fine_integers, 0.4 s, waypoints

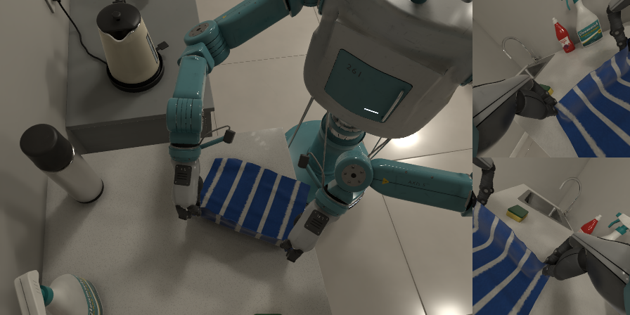R 679 -155 982, 10 21 -97, 91 38 17, 0, tips 15 40 125, 21 48 125, 4 47 125. L 624 53 984, 20 -11 -97, -98 -12 -18, 0, tips 12 -47 124, 22 -50 125, 3 -50 126. Camera 829 36 1749, -37 -23 -90, -58 82 3
67855,-15506,98248,-16940,-25872,-3558,0,1455,4038,12482,2143,4842,12505,352,4673,12503,62355,5259,98396,-22862,20525,-3411,0,1203,-4660,12371,2227,-4965,12546,344,-5029,12579

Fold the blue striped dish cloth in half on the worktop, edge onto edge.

72161,-14375,94534,-16848,-25736,-2750,0,2071,8123,10081,1737,2106,10884,583,3312,11676,66536,6361,94558,-23315,20847,-2891,0,2061,-8347,10138,1775,-2191,10916,507,-3661,11678
